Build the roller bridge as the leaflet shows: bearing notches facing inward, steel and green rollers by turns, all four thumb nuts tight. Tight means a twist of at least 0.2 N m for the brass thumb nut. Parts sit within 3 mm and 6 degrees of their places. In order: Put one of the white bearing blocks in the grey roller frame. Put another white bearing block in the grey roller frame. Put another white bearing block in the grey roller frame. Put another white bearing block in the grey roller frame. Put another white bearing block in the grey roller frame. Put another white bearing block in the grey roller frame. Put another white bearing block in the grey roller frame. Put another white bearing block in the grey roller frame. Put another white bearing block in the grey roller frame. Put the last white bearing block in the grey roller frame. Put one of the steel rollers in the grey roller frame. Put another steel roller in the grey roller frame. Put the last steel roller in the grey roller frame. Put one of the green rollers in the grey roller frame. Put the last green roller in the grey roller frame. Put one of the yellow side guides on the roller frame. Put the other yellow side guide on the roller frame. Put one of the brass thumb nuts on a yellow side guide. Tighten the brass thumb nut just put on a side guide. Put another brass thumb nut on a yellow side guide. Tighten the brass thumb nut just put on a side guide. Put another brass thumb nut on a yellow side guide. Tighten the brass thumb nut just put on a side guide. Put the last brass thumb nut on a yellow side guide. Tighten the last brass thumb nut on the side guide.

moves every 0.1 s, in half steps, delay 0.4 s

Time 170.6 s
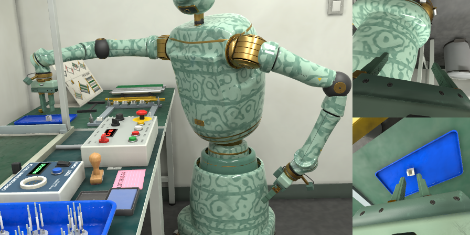C515 R358591642500600500404500530028e412531690 L581673589446577534447501415110e632562566

R499528497
R500524500
R500516500
hold
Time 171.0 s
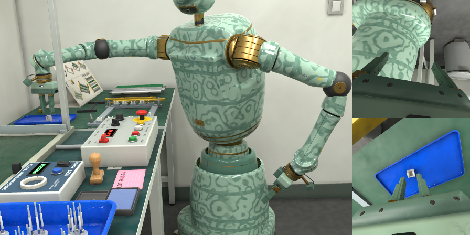C515 R357593642500600500405500530028e411532689 L581673589446577534447501415110e632562566

hold
hold
R500498500500500500482
hold
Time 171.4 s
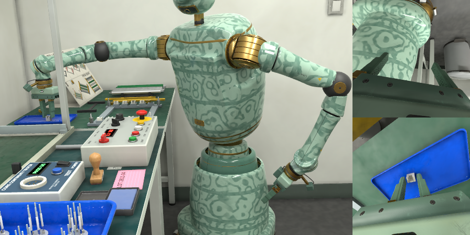C515 R357598641500600500405500531028e411534688 L581673589446577534447501415110e632562566

R500500500
hold
hold
hold
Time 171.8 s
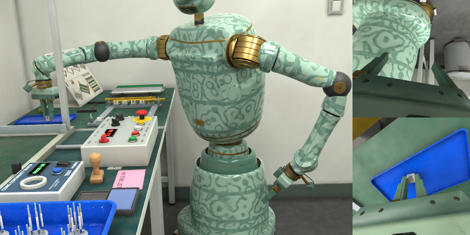C515 R357598641500600500405500531019e411534688 L581673589446577534447501415110e632562566

R502488501
R502472501
R503452499
R509440497500498500500
R528444490500490500500
R551460480500482500500e506474523
R573480471500474500500
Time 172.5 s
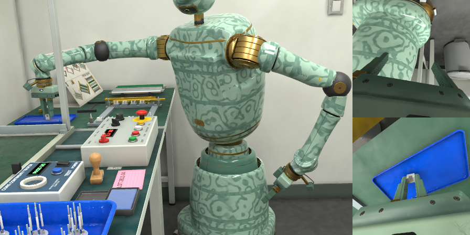C515 R357595641500600500405500531019e411533688 L581673589446577534447501415110e632562566

R593494462501468498500
R604500457499464497500
R607500455499462497500
R609500456499462497500
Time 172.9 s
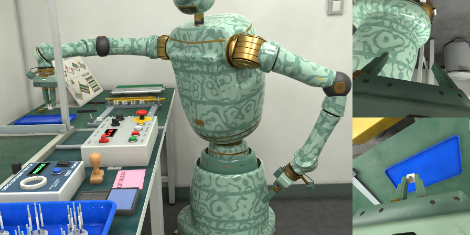C515 R363584639499600500403499524019e412528692 L581673589446577534447501415110e632562566

R607500455501464498500
R608502453501462498500
R608502453499462497500
R607500455499462497500
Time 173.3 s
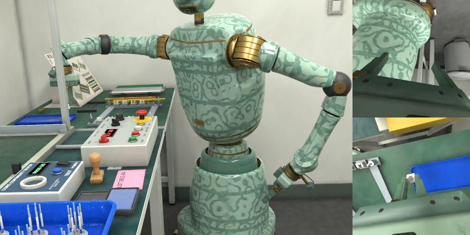C515 R385583630499600500400499498019e413527696 L581673589446577534447501415110e632562566

R604500457501464498500
R600500459501466498500e491486447
R589500465498470499500
R564500474498478499500
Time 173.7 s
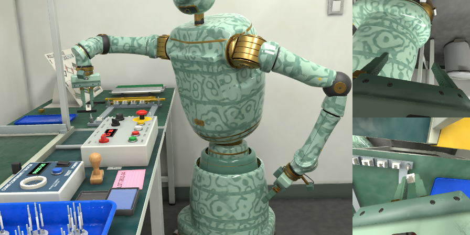C515 R408584620499600500405499470019e412526692 L581673589446577534447501415110e632562566

R539500484499486497500
R519500493
R507500497500498500500
hold
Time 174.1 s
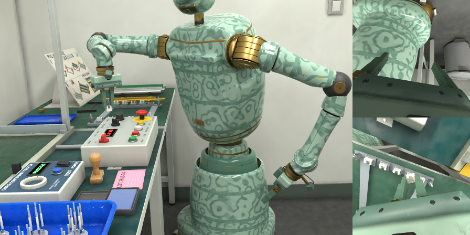C515 R429584611499600500415499447019e411524680 L581673589446577534447501415110e632562566

hold
hold
B498501494
B496502483
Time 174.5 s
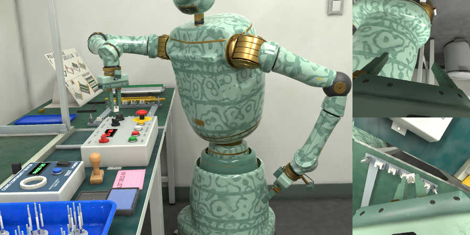C515 R434584609500600500419500441019e411524677 L581673589446577534447501415110e632562566

B493503471
B490504459
B488505449
B486506441
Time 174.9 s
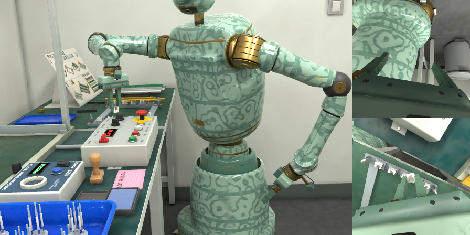C515 R434584610500600500419500442019e411523678 L581673589446577535447501416110e632562565

B484507434
R502498501 B483508429
B482509425
B482509424
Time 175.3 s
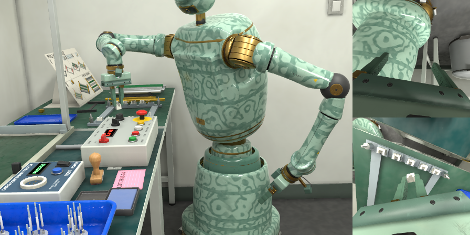C515 R435584625500600500412500452019e420523695 L579673587451577541437501423110e626562557

B482508425
B483508428
B484507434
B486506441
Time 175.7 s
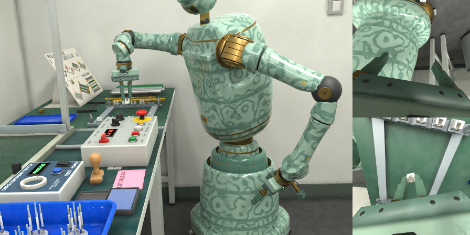C515 R442584651500600500404500472019e442523723 L574673583461577550422501438110e614562544

B488506449
B490505459
B493503470
B496501482
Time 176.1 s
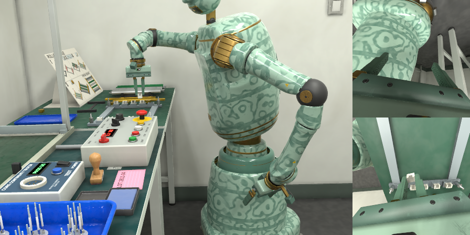C515 R454584676500600500400500494019e471523746 L568673581473577558410501457110e598562534

hold
hold
hold
hold
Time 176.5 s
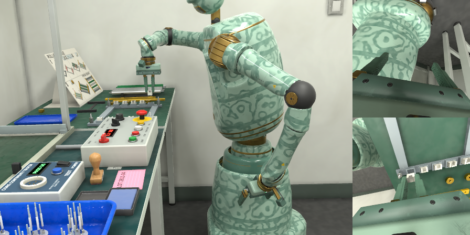C515 R464583689499600500400499507019e489523757 L564673580481577561405501469110e588562529

R497504493
R493510488
R497524491
R499534497
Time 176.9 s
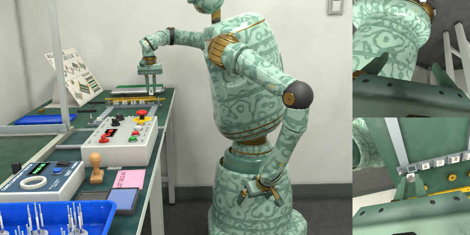C515 R465584690500600500400500508019e491523757 L564673580481577561405501470110e587562529

R502532501
R502522501
R500510500
hold
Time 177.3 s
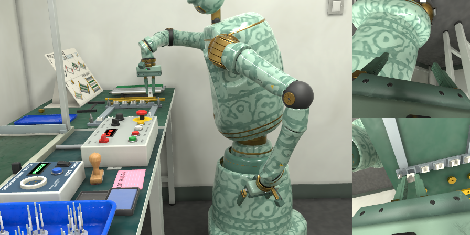C515 R464587689500600500400500508019e489525756 L564673580481577561405501470110e588562529

hold
R502504501500498500500
R502508501
R500510500
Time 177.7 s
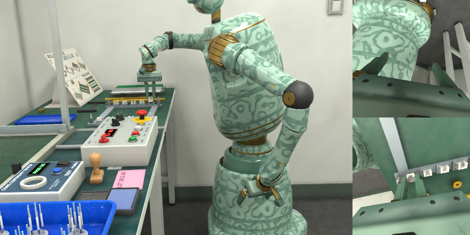C515 R464592689500600500400500508019e489529756 L564673580481577561405501470110e588562529

R500512500
R500516500
R500520500
R501522498
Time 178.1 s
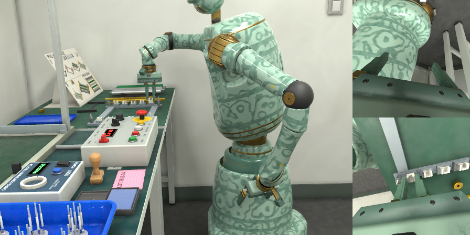C515 R464593689500600500400500507019e489529756 L564673580481577561405501470110e588562529

R501510498
hold
hold
hold
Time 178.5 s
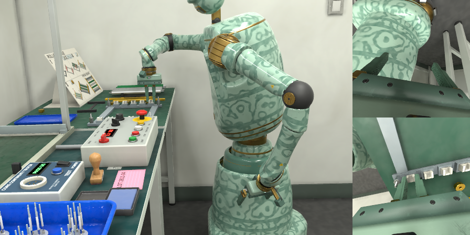C515 R464595689500600500400500507019e489531756 L564673580481577561405501470110e588562529

R501508498498500499515
R501508498498500499508
hold
R502500501500500500500
R502492501
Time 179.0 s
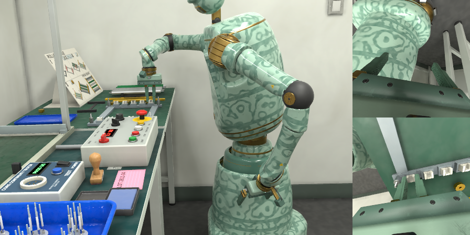C515 R464595689499600500400499507019e489531756 L564673580481577561405501470110e588562529

R500478500
R498462506500504500503
R498446518500512500500
R498450539500524500500
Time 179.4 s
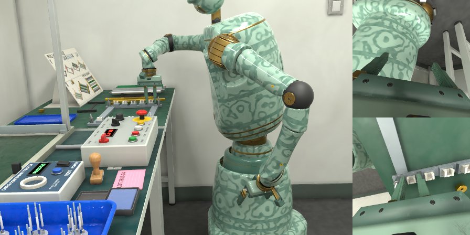C515 R464597689500600500400500507027e489532756 L564673580481577561405501470110e588562529

R496470566500540500500
R492488590500556500500
R491496603501566498500
R491500611501570498500
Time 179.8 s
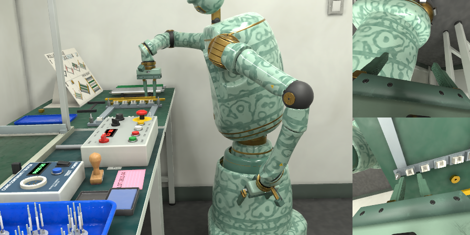C515 R464587692500600500401500514030e490527757 L564673580481577561405501470110e588562529

R491500611500572500500
R492498609500570500500
R492500609501570498500
R492500609503570499500
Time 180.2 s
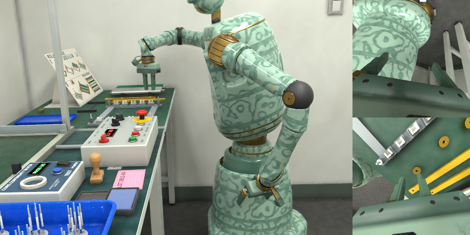C515 R462585712500600499416501555030e503524768 L564673580481577561405501470110e588562529

R490500608503570499500
R489500598502562501500
R492500578502548501500
R495508552503532499500
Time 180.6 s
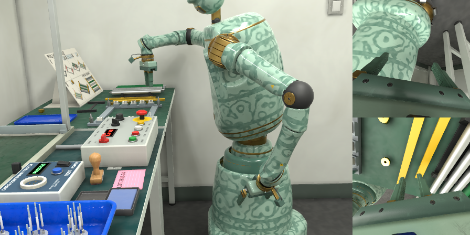C515 R460585737501600499457501590030e518526777 L564673580481577561405501470110e588562529

R498520525503516499500
R499520509500506500500
R499510502
R500502500
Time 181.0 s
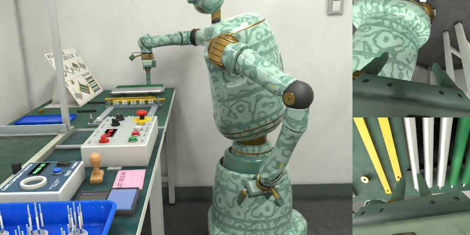C515 R459585756500600499499501600030e526527780 L564673580481577561405501470110e588562529

hold
hold
R491500499
R478500500
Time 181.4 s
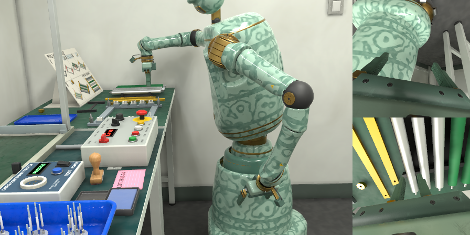C515 R458589758500600499504501600030e526528780 L564673580481577561405501470110e588562529

R458502502
R444504502502502501500
R440504502e447490478
R447504501
R462510500
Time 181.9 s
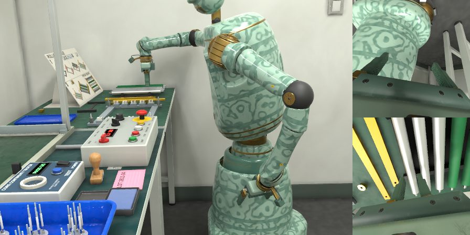C515 R456589758500600499504501600030e524528779 L564673580481577561405501470110e588562529

R479518499
R491526499
R497528501
R502524501
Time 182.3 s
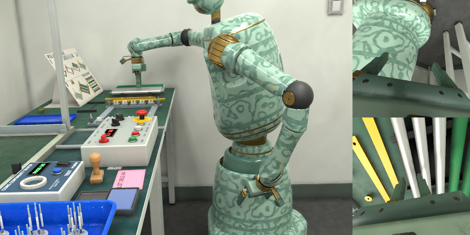C515 R444590758501600500505500600030e513527775 L564673580481577561405501470110e588562529

R502514501
hold
hold
R500500500500500500485
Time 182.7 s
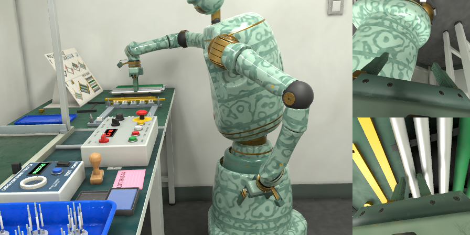C515 R441595758500600500505500600030e510529773 L564673580481577561405501470110e588562529

hold
R501500498
hold
hold
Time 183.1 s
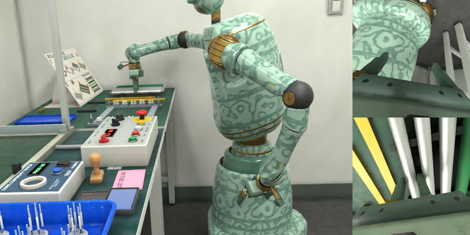C515 R441597758500600500505500600030e510529773 L564673580481577561405501470110e588562529

hold
R501490498
R501476498
R499450497
R498434499
R499436494500498500500
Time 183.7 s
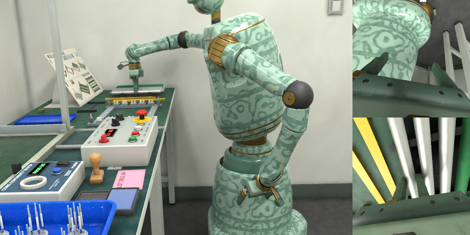C515 R441597759500600500505500600024e510530773 L564673580481577561405501470110e588562529

R497448486500492500500
R492468461500480500500
R485486438500468500500
R480494413500454500500
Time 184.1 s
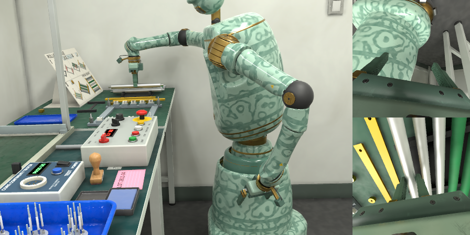C515 R441587758500600500504500600024e510527773 L564673580481577561405501470110e588562529

R477494395500446500500e449492465
R475496387500442500500e444492457
R475496387499442502500e443494452
R475498387499442502500
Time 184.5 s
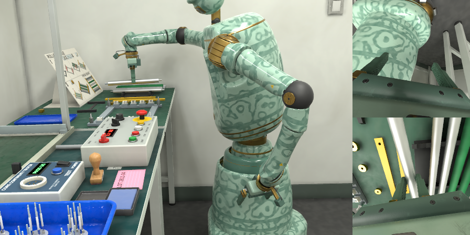C515 R438581748500600500485500599024e507524771 L564673580481577561405501470110e588562529

R475498387499442502500
R475498387500442500500
R474496386500442500500
R475496387499442502500
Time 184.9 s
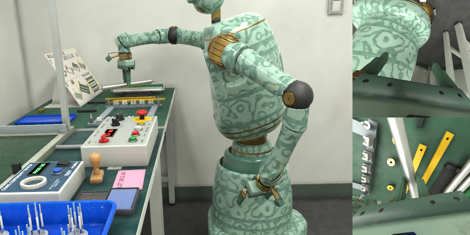C515 R432581723500600500444500583024e495523762 L564673580481577561405501470110e588562529

R476498389499442502500
R478498398499446502500
R479500410499454502500
R485514438499468502500
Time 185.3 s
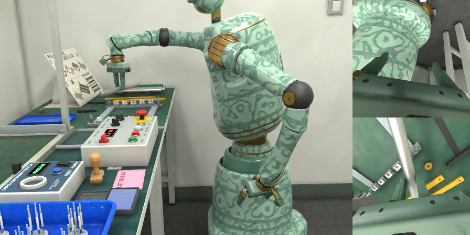C515 R426581698501600500413500549024e482524747 L564673580481577561405501470110e588562529

R490526463499482502500
R495530485500492500500
R498526499
R502514501
